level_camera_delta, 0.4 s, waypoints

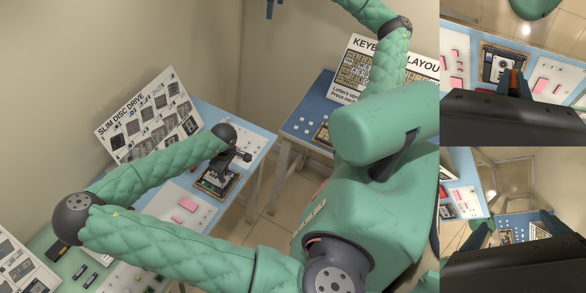R 215 753 1288, 0 100 0, 44 0 90, 110. L 15 1077 738, 0 100 -1, -50 0 -86, 15. Camera 1978, 0 78 63, 100 0 0

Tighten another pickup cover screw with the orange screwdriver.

R500500500 L500503501500500500493
